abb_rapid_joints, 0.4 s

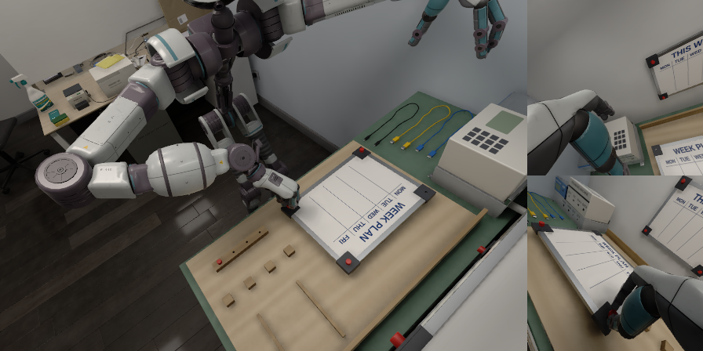R joints 113 63 -111 137 37 -54 67, 548 -147 82, 2 2 -100, 91 42 3, 1, tips 22 43 152, 25 73 155, 9 56 79. L joints 126 49 -66 104 70 -105 62, 721 244 520, 0 0 -100, -97 -26 0, 119, tips 22 14 152, 30 -130 154, 6 -130 154. Torso joints 471. Base. Camera 1022 -424 891, -59 27 -76, 59 79 -18
T_ROB_R: MoveAbsJ [113.3,63.2,-111.0,136.8,37.4,-54.1,66.9], vmax, fine, tool0;
T_ROB_R: g_MoveTo 0.6;
T_ROB_R: Set_thumb [21.6,43.5,152.4];
T_ROB_R: Set_index [25.1,73.1,154.9];
T_ROB_R: Set_middle [8.6,55.9,78.7];
T_ROB_L: MoveAbsJ [125.6,49.3,-66.0,104.5,70.1,-105.2,61.8], vmax, fine, tool0;
T_ROB_L: g_MoveTo 119.0;
T_ROB_L: Set_thumb [21.5,13.6,151.9];
T_ROB_L: Set_index [29.9,-129.6,153.6];
T_ROB_L: Set_middle [5.8,-130.1,154.5];
Set_torso [471.1];
Set_base [0.0,0.0,0.0];

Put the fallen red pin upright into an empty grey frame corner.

T_ROB_R: MoveAbsJ [112.6,63.2,-111.0,136.5,36.6,-53.8,67.1], vmax, fine, tool0;
T_ROB_R: g_MoveTo 0.0;
T_ROB_R: Set_thumb [24.9,62.4,145.6];
T_ROB_R: Set_index [27.8,53.0,147.4];
T_ROB_R: Set_middle [8.6,56.0,78.7];
T_ROB_L: MoveAbsJ [125.6,49.2,-66.0,104.4,70.0,-105.2,61.8], vmax, fine, tool0;
Set_base [-0.1,0.1,0.0];
